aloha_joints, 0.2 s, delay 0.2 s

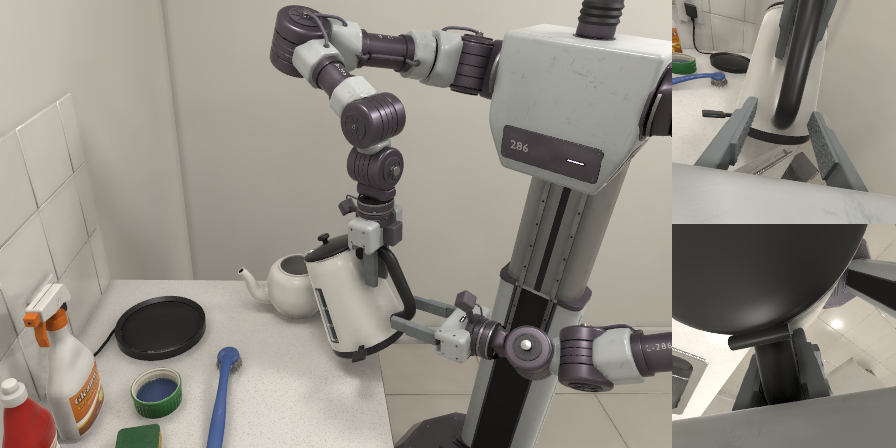R joints 102 35 -116 125 -62 -2 81, 410 -154 192, -1 11 -99, -100 -9 0, 24. L joints 56 34 -113 101 15 14 -129, 402 -90 154, 7 -98 -17, -100 -8 2, 63. Torso joints 940. Camera 1037 280 740, -66 -57 -49, -67 74 5
[0.985, 0.586, -1.964, 1.765, 0.261, 0.239, -2.245, 0.60, 1.773, 0.616, -2.033, 2.174, -1.082, -0.040, 1.409, 0.23, 0.940]

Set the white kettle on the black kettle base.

[1.012, 0.686, -1.972, 1.829, 0.248, 0.280, -2.252, 0.60, 1.825, 0.578, -2.016, 2.169, -1.131, 0.013, 1.437, 0.00, 0.940]
